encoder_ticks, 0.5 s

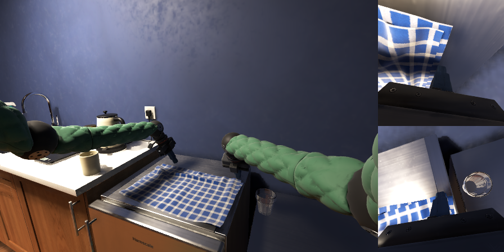R joints 50 16 -64 65 28 -65 51, 979 -54 161, 47 -2 -88, -5 -100 0, 0. L joints 47 26 -43 52 66 -66 94, 1004 292 167, 24 -38 -89, 97 0 26, 0. Torso joints 930. Camera 187 -204 591, 87 43 -24, 43 -90 -4
2612,2232,1322,2791,2369,1311,2628,0,2587,2340,1561,2645,2802,1303,3122,0,930

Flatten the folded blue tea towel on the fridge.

2611,2225,1323,2773,2367,1325,2623,0,2588,2327,1561,2621,2798,1314,3110,1,930
